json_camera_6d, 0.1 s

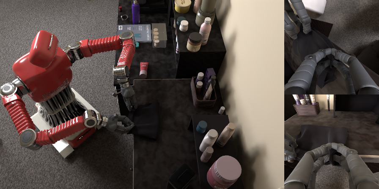R -69 179 1393, 87 22 44, 7 82 -56, 0, tips 18 -4 147, 18 5 148, -18 10 145, -18 -10 146. L -60 78 1481, 24 87 44, -37 -34 87, 0, tips 19 3 147, 18 -6 148, -18 -9 148, -18 7 148. Camera 1300, 0 -56 -83
{"right": {"position": [-0.069, 0.179, 1.393], "rotation": [0.488, -0.520, -0.701, 0.071, 0.824, -0.562], "gripper": 0.000, "thumb": [0.018, -0.004, 0.147], "index": [0.018, 0.005, 0.148], "middle": [-0.018, 0.010, 0.145], "ring": [-0.018, -0.010, 0.146]}, "left": {"position": [-0.060, 0.078, 1.481], "rotation": [-0.898, 0.368, -0.241, -0.370, -0.336, 0.866], "gripper": 0.000, "thumb": [0.019, 0.003, 0.147], "index": [0.018, -0.006, 0.148], "middle": [-0.018, -0.009, 0.148], "ring": [-0.018, 0.007, 0.148]}}

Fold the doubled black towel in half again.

{"right": {"position": [-0.069, 0.180, 1.393], "rotation": [0.488, -0.520, -0.701, 0.071, 0.824, -0.562], "gripper": 0.000, "thumb": [0.018, 0.021, 0.131], "index": [0.018, -0.033, 0.121], "middle": [-0.018, -0.022, 0.126], "ring": [-0.018, 0.024, 0.125]}, "left": {"position": [-0.060, 0.079, 1.483], "rotation": [-0.897, 0.374, -0.237, -0.396, -0.439, 0.806], "gripper": 0.000, "thumb": [0.019, -0.023, 0.130], "index": [0.018, 0.031, 0.121], "middle": [-0.018, 0.031, 0.122], "ring": [-0.018, -0.032, 0.121]}}
